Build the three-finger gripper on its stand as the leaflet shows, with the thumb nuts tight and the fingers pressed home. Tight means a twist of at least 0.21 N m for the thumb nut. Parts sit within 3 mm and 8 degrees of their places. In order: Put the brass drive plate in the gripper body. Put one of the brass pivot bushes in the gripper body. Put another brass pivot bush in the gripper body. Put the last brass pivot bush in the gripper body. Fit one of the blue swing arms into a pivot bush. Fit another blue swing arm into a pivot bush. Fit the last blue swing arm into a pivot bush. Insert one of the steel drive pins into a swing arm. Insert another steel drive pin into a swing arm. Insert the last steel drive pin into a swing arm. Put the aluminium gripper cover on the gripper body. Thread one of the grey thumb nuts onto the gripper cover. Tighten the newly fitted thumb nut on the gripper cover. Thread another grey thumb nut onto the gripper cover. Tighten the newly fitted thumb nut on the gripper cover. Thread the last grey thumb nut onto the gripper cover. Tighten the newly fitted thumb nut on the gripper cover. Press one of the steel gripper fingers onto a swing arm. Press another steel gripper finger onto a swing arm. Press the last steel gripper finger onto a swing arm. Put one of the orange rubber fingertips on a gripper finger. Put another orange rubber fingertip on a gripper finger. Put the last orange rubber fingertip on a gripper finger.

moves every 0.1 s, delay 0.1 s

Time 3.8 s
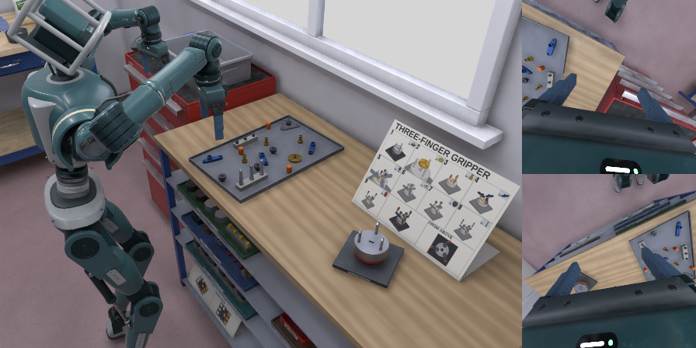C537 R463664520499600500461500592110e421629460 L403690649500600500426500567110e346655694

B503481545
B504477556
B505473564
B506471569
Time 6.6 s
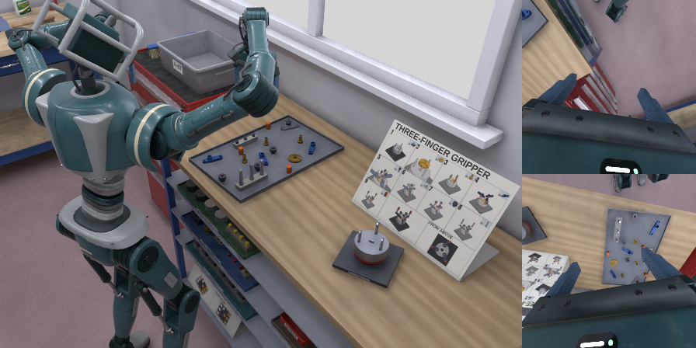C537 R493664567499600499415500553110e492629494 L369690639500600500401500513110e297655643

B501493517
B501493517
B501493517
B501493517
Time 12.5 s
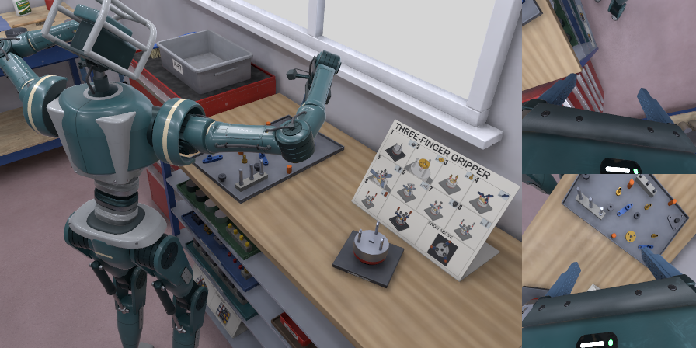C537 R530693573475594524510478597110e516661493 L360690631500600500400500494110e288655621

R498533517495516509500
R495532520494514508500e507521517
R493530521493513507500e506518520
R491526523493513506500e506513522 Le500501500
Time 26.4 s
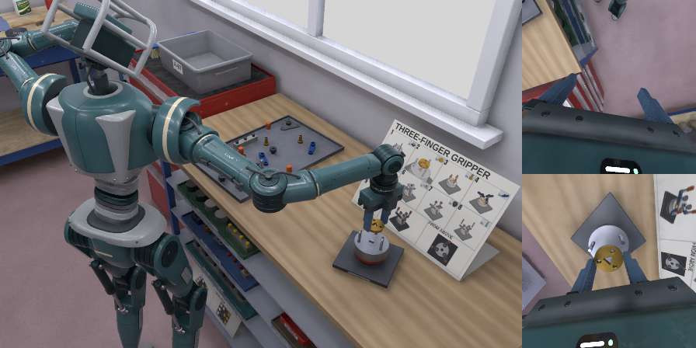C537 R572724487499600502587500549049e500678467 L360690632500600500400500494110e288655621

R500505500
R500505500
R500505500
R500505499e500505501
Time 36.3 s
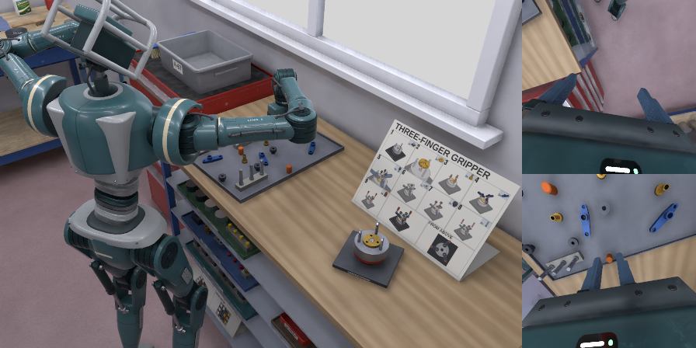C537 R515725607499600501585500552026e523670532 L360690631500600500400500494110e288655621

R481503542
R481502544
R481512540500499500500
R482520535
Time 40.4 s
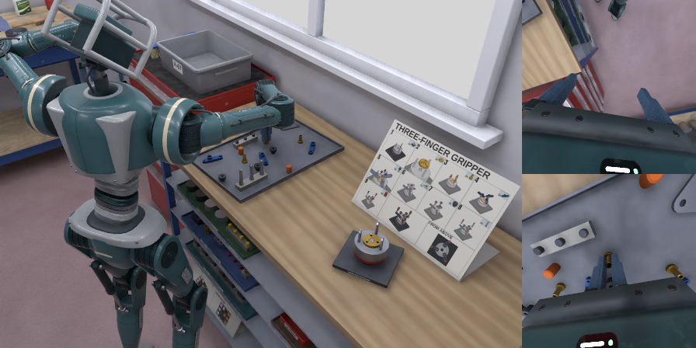C537 R501750637500600501585500553011e510680564 L360690632500600500400500494110e288655621

R500468501
R500461500
R502458496
R505458489e507479488
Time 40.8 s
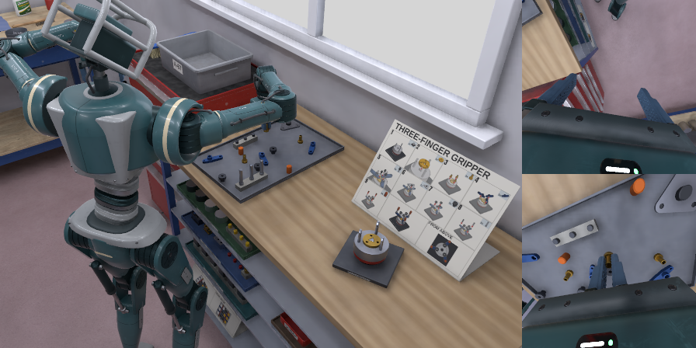C537 R501735637500600502585499553011e512675563 L360690632500600500400500494110e288655621

R511466476
R516477464
R520488459
R522494458
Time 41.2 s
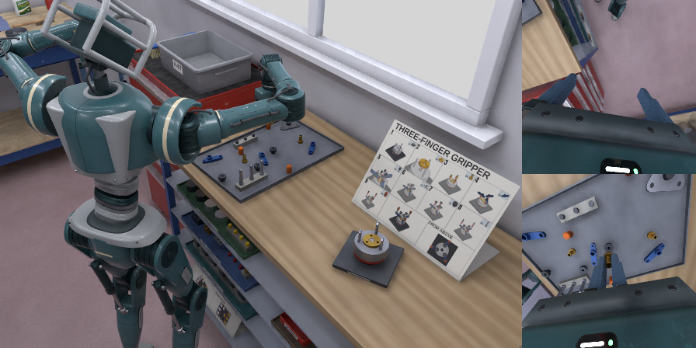C537 R507722625500600502585499553011e517668553 L360690632500600500400500494110e288655621

R522497456
R521499454
R521499454
R522498456
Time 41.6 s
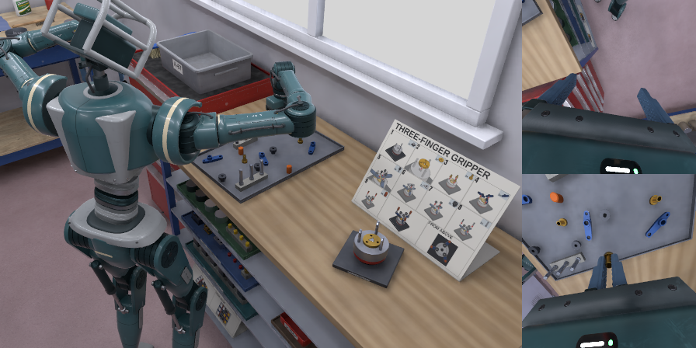C537 R516721605500600502585499553011e522668533 L360690632500600500400500494110e288655621

R521498457
R520497458
R520497458
R521498457
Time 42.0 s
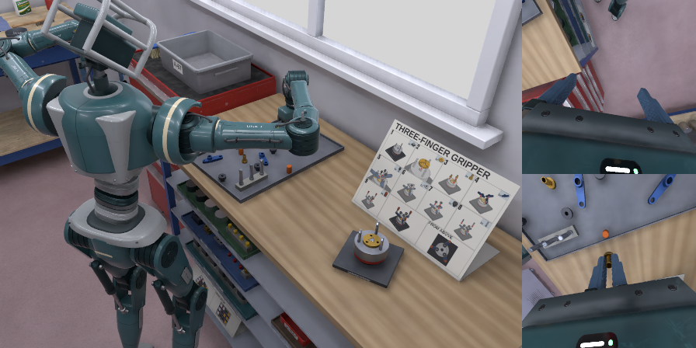C537 R525719586500600502585499553011e523670513 L360690632500600500400500494110e288655621

R521497456
R520496456e489508463
R521496456
R523497455
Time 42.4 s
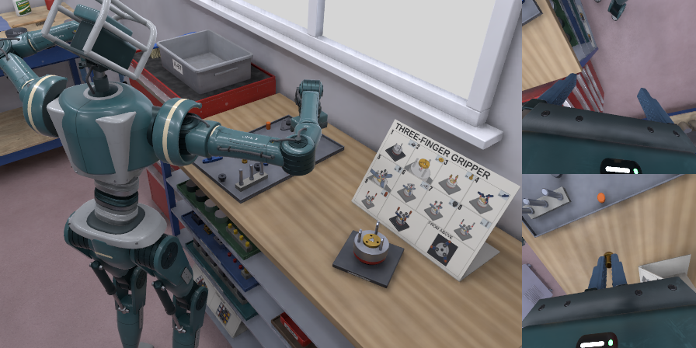C537 R534718566500600502585499553011e518672495 L360690631500600500400500494110e288655621

R523497455e485507470
R521498455
R520497455
R520497455e484506477
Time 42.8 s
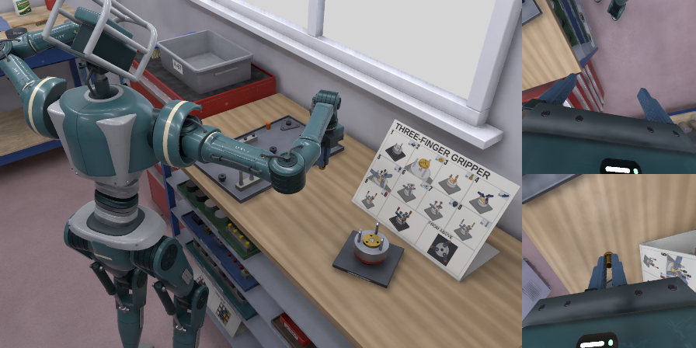C537 R544717546499600502585499553011e511675481 L360690632500600500400500494110e289656621

R521499455
R522499456
R523498456
R522498456499500500500
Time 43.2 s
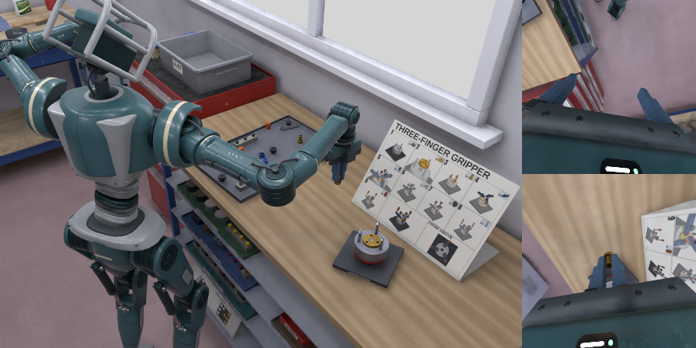C537 R553716526499600502585500553011e504677472 L360690632500600500400500494110e289656621

R521497456
R521497457
R521497457
R521497457
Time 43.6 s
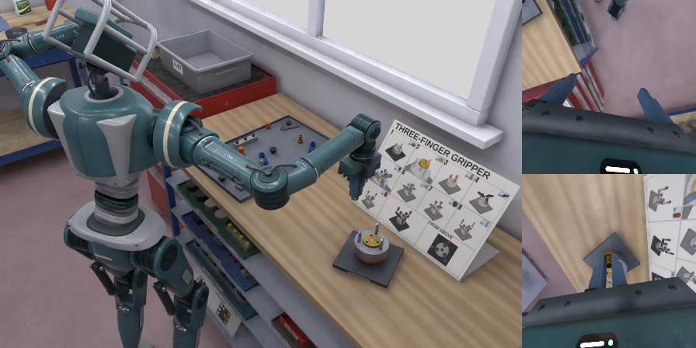C537 R562715506499600501585500553011e500676468 L360690632500600500400500494110e289656621

R521498456
R522499457
R520503461
R517509467
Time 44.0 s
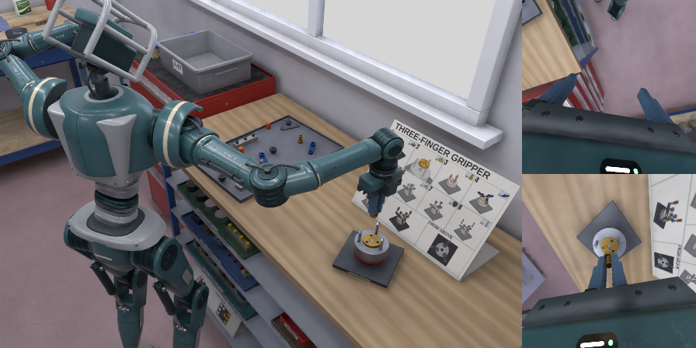C537 R572714487499600502585500553011e500674467 L360690631500600500400500494110e289656621

R511515478
R506520490
R502517498
R501510500
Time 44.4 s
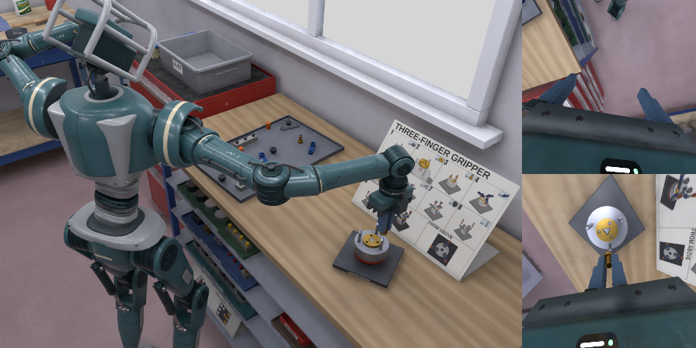C537 R576721479499600501585500553011e502674469 L360690631500600500400500494110e289656621

R500504500
R500501501
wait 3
R500500501
R500500502
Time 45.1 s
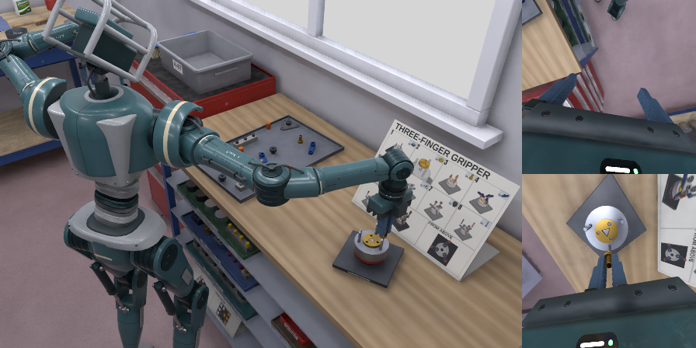C537 R576723479499600501585500553011e502674469 L360690632500600500400500494110e289656621

hold
R501501501
hold
R500501501
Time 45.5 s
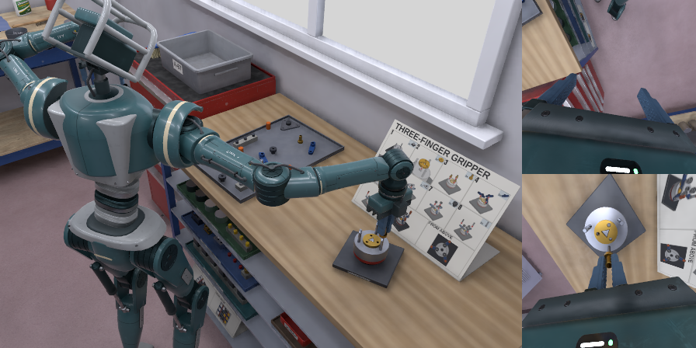C537 R576723479499600501585500553011e502674469 L360690632500600500400500494110e289656621

hold
R500501500
R500502500
R500502500
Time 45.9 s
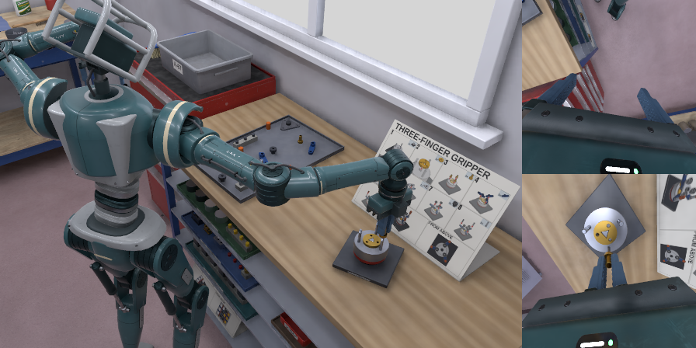C537 R576723480499600501585500553011e502674469 L360690632500600500400500494110e289656621

hold
R500502499
R500504499
R500505500
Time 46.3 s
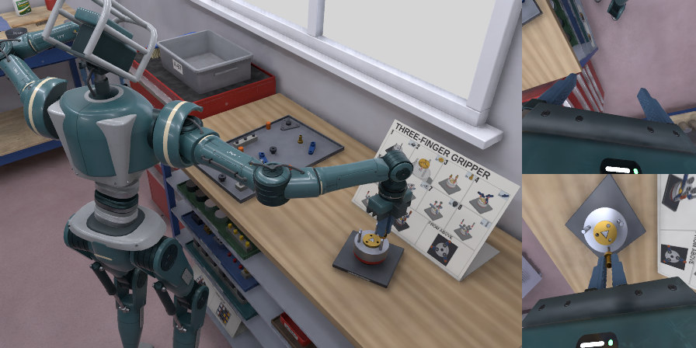C537 R576724480499600501585500553011e502675469 L360690632500600500400500494110e289656621

R500500500
hold
hold
hold
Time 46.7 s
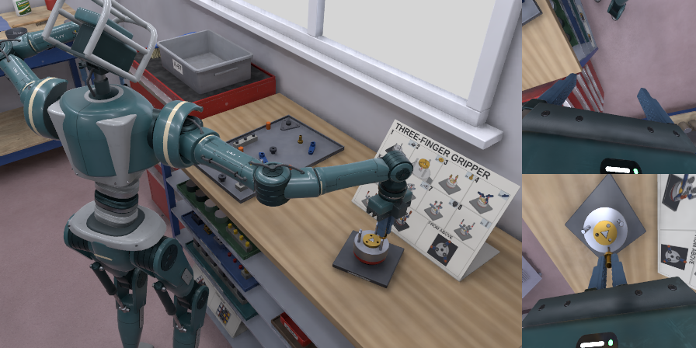C537 R576724480499600501585500553011e502674469 L360690631500600500400500494110e289656621

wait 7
R500500499
hold
R499500499
hold
hold
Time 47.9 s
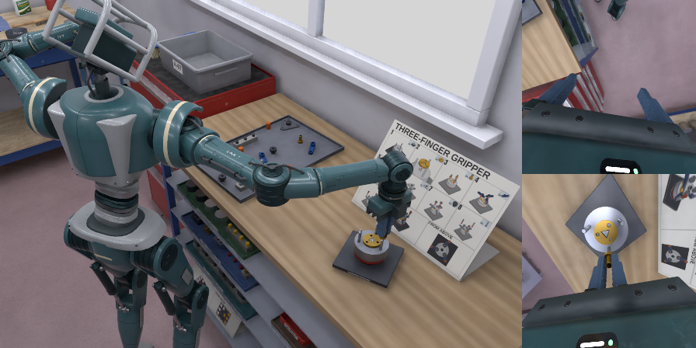C537 R576724479499600501585500553011e502674469 L360690632500600500400500494110e289656621

hold
R500501500
R500502500
R500503500
R500503500
hold
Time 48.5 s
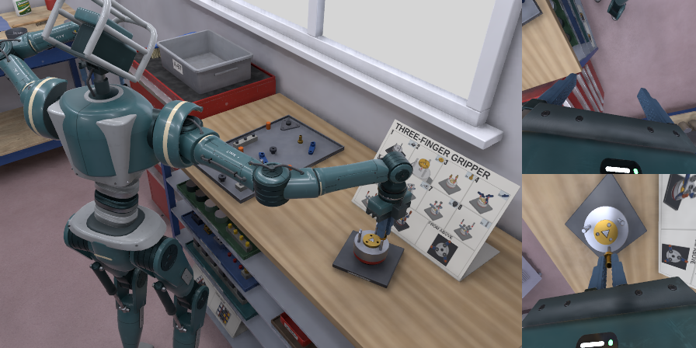C537 R576725479500600501585500553011e502674469 L360690632500600500400500494110e289656621

R500501501
R500501500
R500502500
R500503500
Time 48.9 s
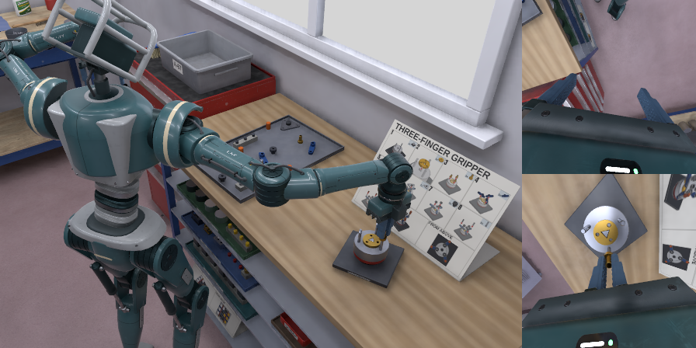C537 R576726479499600501585500553011e502675469 L360690631500600500400500494110e289656621

R500503500
R500503500
R500502500
R500502500
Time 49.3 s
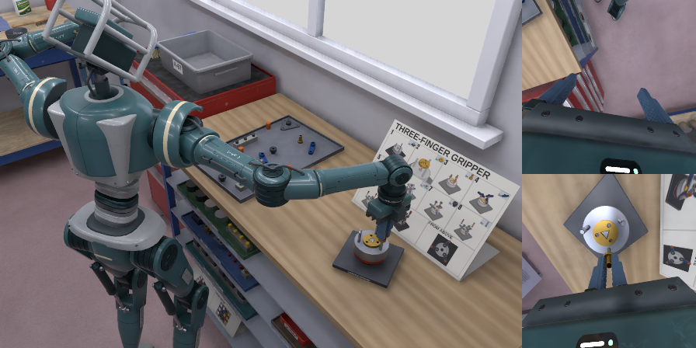C537 R576727479499600501585500553011e502675469 L360690632500600500400500494110e289656621

R500503501
R500503501
R500503500
R500503500
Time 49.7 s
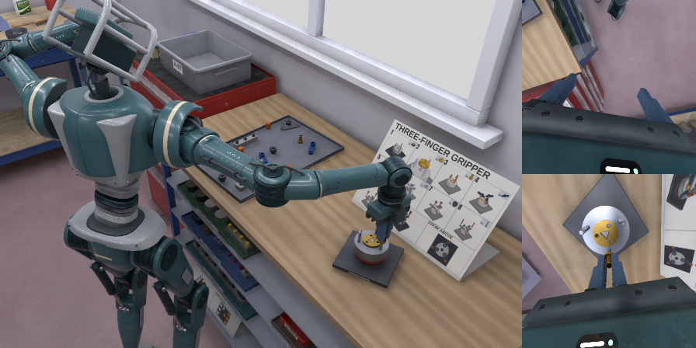C537 R576728479499600501585500553011e502675469 L360690631500600500400500494110e289656621

R500502500
R500502501
R500503501
R500503501
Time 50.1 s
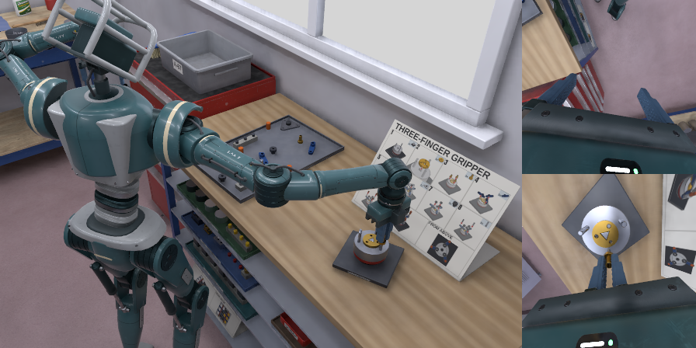C537 R576729479499600501585500553011e502675469 L360690631500600500400500494110e289656621

R500503500
hold
R500502501
R500503501
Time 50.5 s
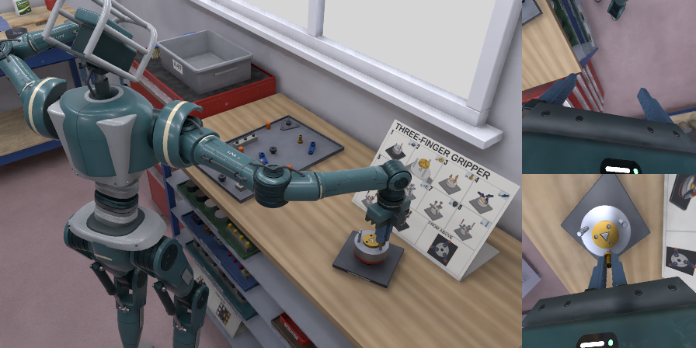C537 R576731479499600501585500553011e502676469 L360690631500600500400500494110e289656621

R500503501
R500502501
R500502500
R500503500
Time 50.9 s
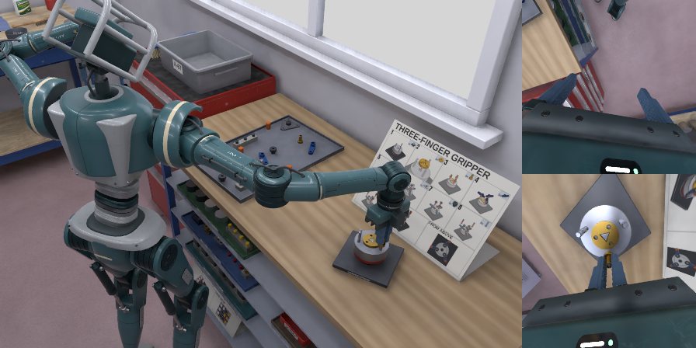C537 R576732479499600501585500553011e502676469 L360690631500600500400500494110e289656621

R500503501
R500503501
hold
R500502501
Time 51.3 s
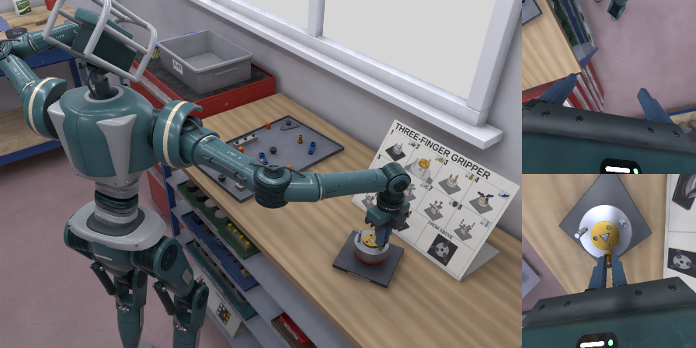C537 R576733479499600501585500553011e502676469 L360690631500600500400500494110e289656621

R500503500
R500503501
R500503501
hold
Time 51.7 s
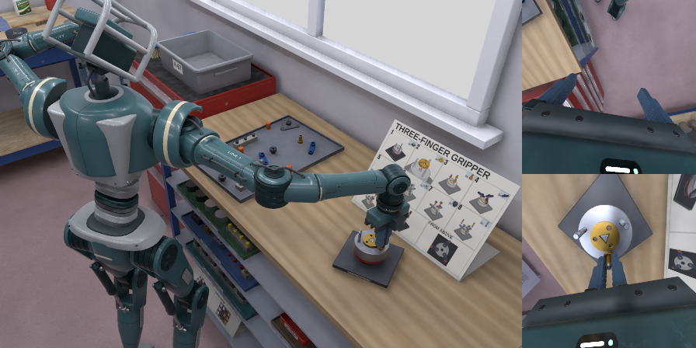C537 R576734479499600501585500553011e502676469 L360690631500600500400500494110e289656621

R500502501
R499503501
R500503501
R499502501
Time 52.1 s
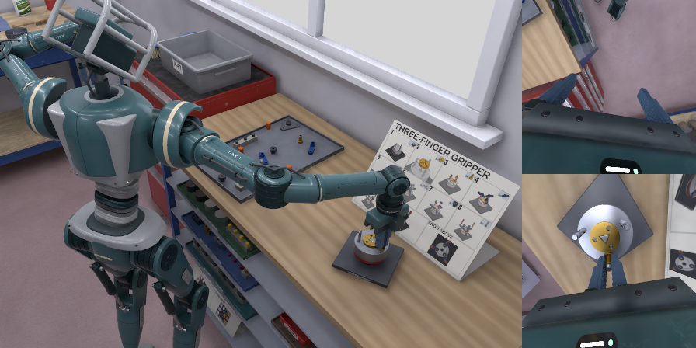C537 R576735479500600501585500553011e502676469 L360690631500600500400500494110e289656621

R500502501
hold
hold
R499501501
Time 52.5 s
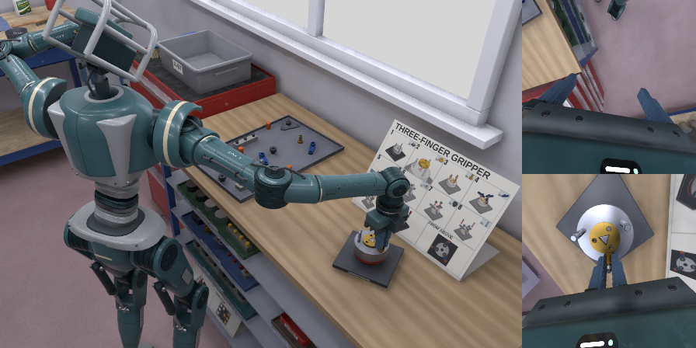C537 R576736479499600501585500553011e502677469 L360690631500600500400500494110e289656621

R499502501
R500502501
R500503501
hold
hold
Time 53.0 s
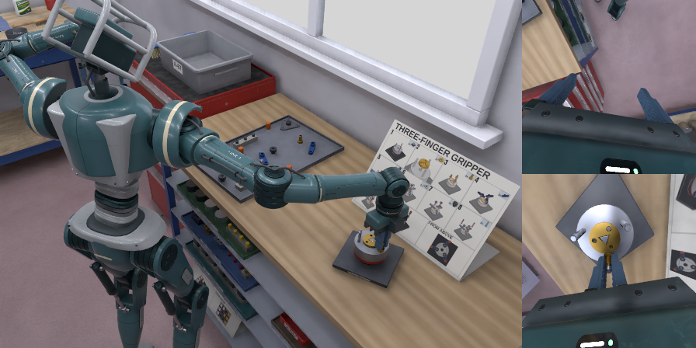C537 R576736479500600501585500553011e502677469 L360690631500600500400500494110e289656621

R500503500
R500503499
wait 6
R499503499
R499503500
R500504501
R500503500
R501503500
hold
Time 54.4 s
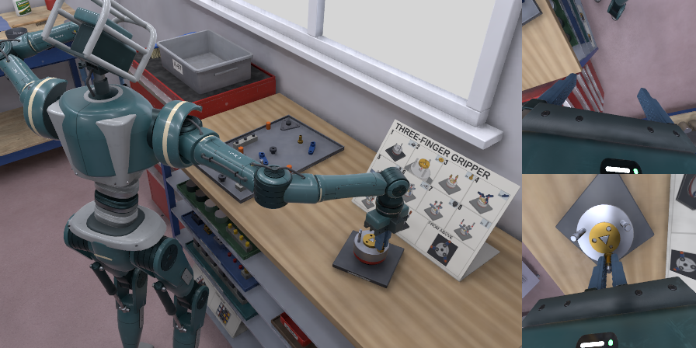C537 R576736479500600501585500553011e502677469 L360690631500600500400500494110e289656621

hold
R502503499
hold
R501504498
R500504498
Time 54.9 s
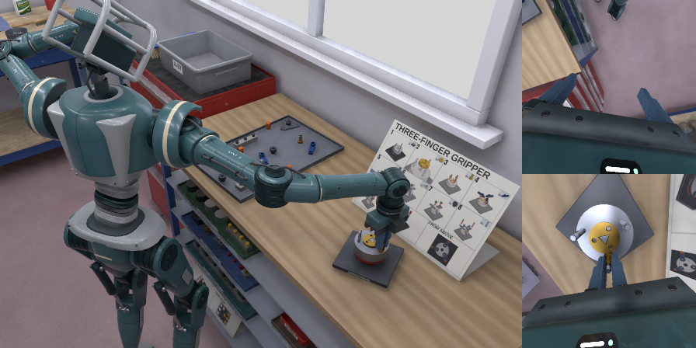C537 R576736479499600501585500553011e502677470 L360690632500600500400500494110e289656621

R500503498
R499503498
R498504498
hold
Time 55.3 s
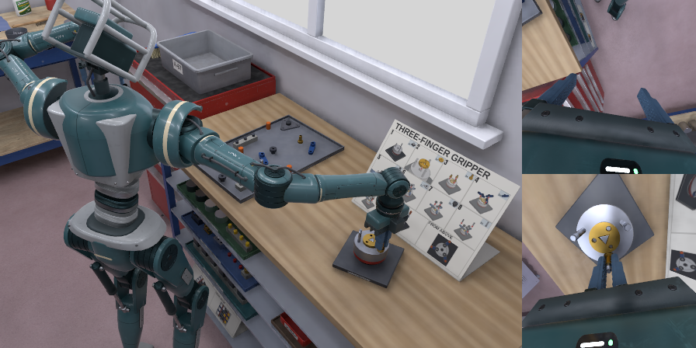C537 R576736479500600501585500553011e502676469 L360690632500600500400500494110e289656621

R497503498
R497503499
hold
R497504500
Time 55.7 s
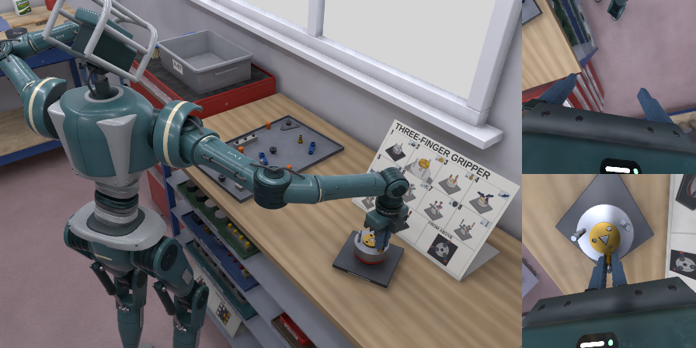C537 R576736479500600501585499553011e501676469 L360690631500600500400500494110e289656621

R496503501
R497503502
R498503502
R499503501
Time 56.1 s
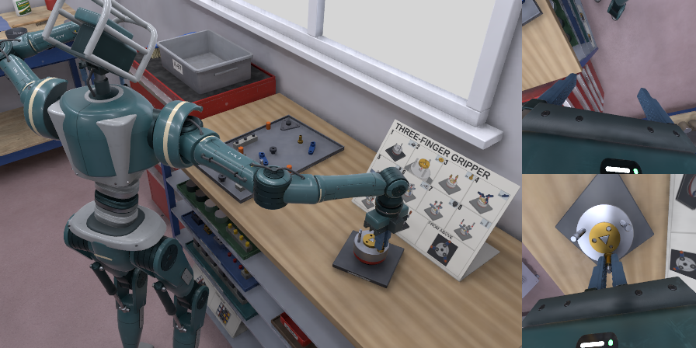C537 R576736479500600501585499553011e501676468 L360690631500600500400500494110e289656621

R501503500
R502503499
hold
R502503499
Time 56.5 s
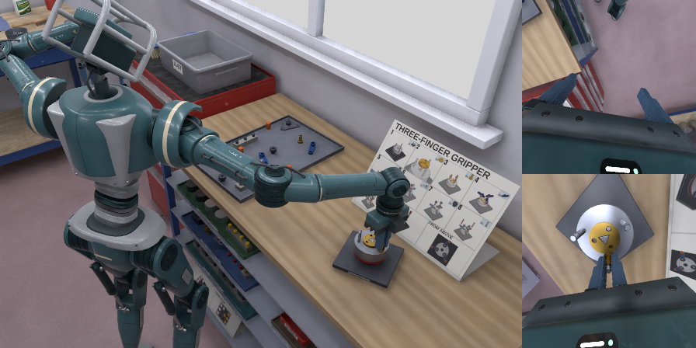C537 R576736479499600501585500553011e502676470 L360690632500600500400500494110e289656621

hold
R501504499
R502504499
R503503499
R504504499
R504504498
R505504497
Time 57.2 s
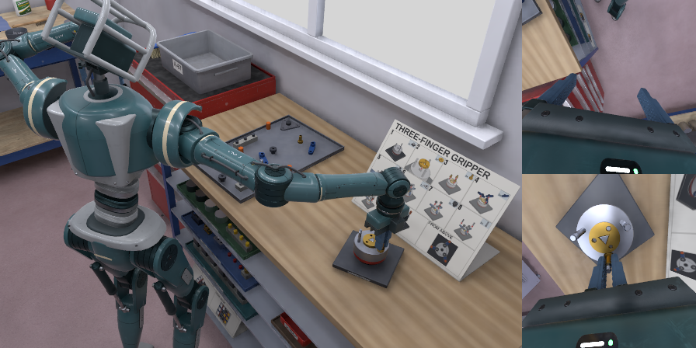C537 R576736479499600501585500553011e503676470 L360690632500600500400500494110e289656621

R506504497
R502502500500500500500
hold
hold
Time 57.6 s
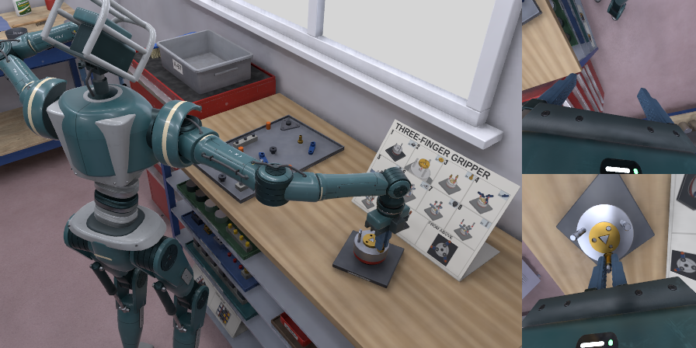C537 R576736479498600501585501553011e503676470 L360690632500600500400500494110e289656621

hold
hold
R501501500
hold
